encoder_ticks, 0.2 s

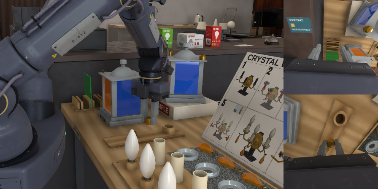R joints -18 55 26 90 -44 60 22, 432 66 61, 0 0 -100, 71 -71 0, 24. L joints 50 30 48 55 -42 98 1, 469 506 282, 0 0 -100, 28 -96 0, 60. Torso joints 479. Base. Camera 289 -838 382, 13 96 -26, 99 -12 2
1839,2678,2347,3076,1542,2732,2300,24,2617,2390,2595,2669,1565,3167,2063,60,479,0,0,2048

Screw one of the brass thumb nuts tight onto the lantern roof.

1837,2665,2415,3026,1545,2824,2080,18,2616,2391,2595,2668,1565,3168,2063,60,479,0,0,2048
